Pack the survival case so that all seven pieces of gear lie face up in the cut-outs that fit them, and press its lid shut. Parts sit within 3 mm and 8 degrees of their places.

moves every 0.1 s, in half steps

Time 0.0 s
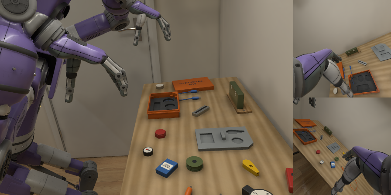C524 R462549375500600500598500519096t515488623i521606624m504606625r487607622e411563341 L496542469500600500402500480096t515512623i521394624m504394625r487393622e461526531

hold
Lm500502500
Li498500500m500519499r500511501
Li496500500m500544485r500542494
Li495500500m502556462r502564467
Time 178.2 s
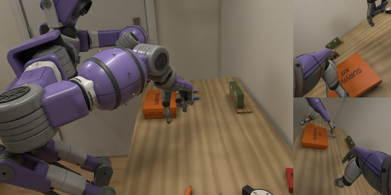C524 R509586410500600500569500572039t515509624i515584626m506543574r490541566e438544343 L499593469500600500401500513096t515529613i521377613m504377614r488377611e476551548

L497502497500498500500
L497502497500498500500
hold
L499502498500498500500
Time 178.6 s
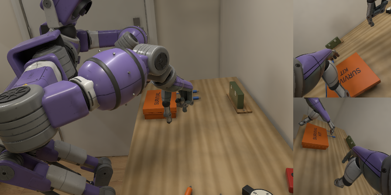C524 R509586410500600500569500572039t515509624i515584626m506543574r490541566e438544343 L499593469500600500401500511096t515529613i521377613m504377614r487376611e476551547

L499502498
L499502498
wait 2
L500502500
L500504500
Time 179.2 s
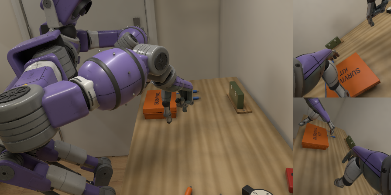C524 R509586410500600500569500572039t515509624i515584626m506543574r490541566e438544343 L499594468500600500401500511096t515529613i521377613m504377614r487376611e476552547

L500510500
L500514500
L500518500
L500518500e500504500
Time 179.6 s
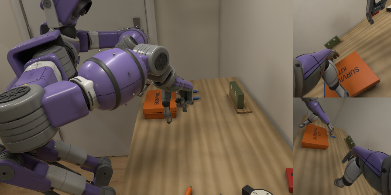C524 R509586410500600500569500572039t515509624i515584626m506543574r490541566e438544343 L499597468500600500401500511096t515529613i521377613m504377614r487376611e476553547

L500518500
L500516500
L500514500
L500508500
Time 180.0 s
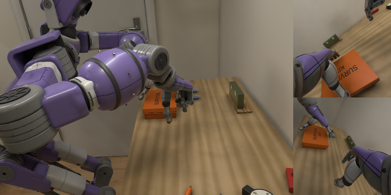C524 R509586410500600500569500572039t515509624i515584626m506543574r490541566e438545343 L499600468500600500401500511096t515529613i521377613m504377614r487376611e476555547

hold
hold
hold
Lt500495503i500504504m500505504r500505504
Lt500490507i500510508m500511508r500511508
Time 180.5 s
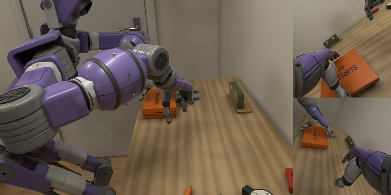C524 R509586410500600500569500572039t515509624i515584626m506543574r490541566e438545343 L499601468500600500401500511096t515527614i521379614m504379616r487379612e476555547

Lt500489507i500512508m500512508r500512508
Li500514508m500512507r500513507
Lt500498501i500505502m500502500r500501500
Lt500497500i500506502m500501499r500501500
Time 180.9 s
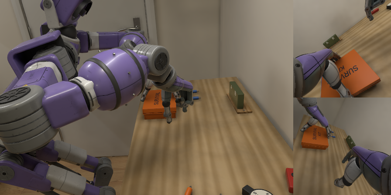C524 R509586410500600500569500572039t515509624i515584626m506543574r490541566e438545343 L499600468500600500401500511096t516523618i521387621m504387622r487388618e476555547

Lt500485505i500510503m500503499r500501500
Lt500477506i500515504m500506501
Lm500507501
Lt500473507i500520507m500512504r500503501
Lt500473506
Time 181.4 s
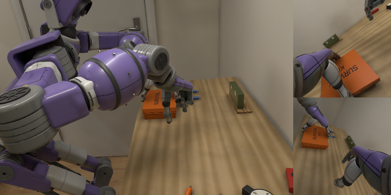C524 R509586410500600500569500572039t515509624i515584626m506543574r490541566e438545343 L499600468500600500401500511096t515521618i521388621m504388622r487387618e476555547

hold
Li500519506m500510502
hold
L500502500
hold
L500500500
L500498500
hold
L502496499
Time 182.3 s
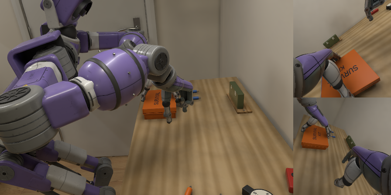C524 R509586410500600500569500572039t515509624i515584626m506543574r490541566e438545343 L499600468501600500401501511096t516520619i521387621m504388623r487387618e476555547

L500494500
L500494500t498473506m501511502r501503501
L500494500
hold
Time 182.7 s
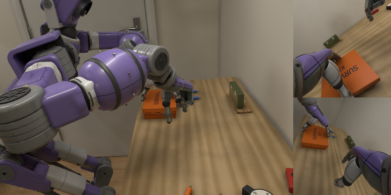C524 R509586410500600500569500572039t515509624i515584626m506543574r490541566e438545343 L499600468500600500401500511096t516520619i521388621m504388623r488387618e476555547

hold
L500496500
hold
hold
Li499518506
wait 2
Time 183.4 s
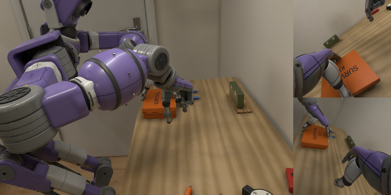C524 R509586410500600500569500572039t515509624i515584626m506543574r490541566e438545343 L499599468500600500401500511096t516520619i521388621m504388623r488388618e476554547

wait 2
L500498500
L500500500t499471506i499517505m500510501r500504501
hold
L500502500
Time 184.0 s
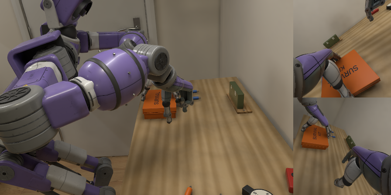C524 R509586410500600500569500572039t515509624i515584626m506543574r490541566e438545343 L499600468500600500401500511096t516520619i521388621m504388623r488388618e476555547

hold
L500502500
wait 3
Lt500486504i500509503m500505501r500502501
Lt500501500i500501500m500501500r500501500
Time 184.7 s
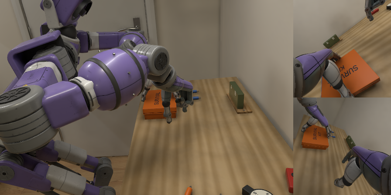C524 R509586410500600500569500572039t515509624i515584626m506543574r490541566e438545343 L499600468501600500401501511096t516520619i521387621m504387623r488387618e476555547

Lt500501499i500499499m500499499r500499499
Lt500502499i500499499m500498499r500498499
Lt500501499i500498499m500498499r500497498
Lt501502498i500497498m500497498r500497498
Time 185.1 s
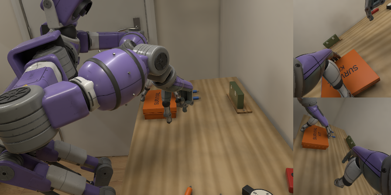C524 R509586410500600500569500572039t515509624i515584626m506543574r490541566e438545343 L499600468500600500401500511096t516523618i521385619m504385621r488385616e476555547

Lt504508494i500491493m500493494r500492494
Lt501510493i500491492m500491492r500491493
Lt497506496i500493494r500493495
Lt496501499m500496497
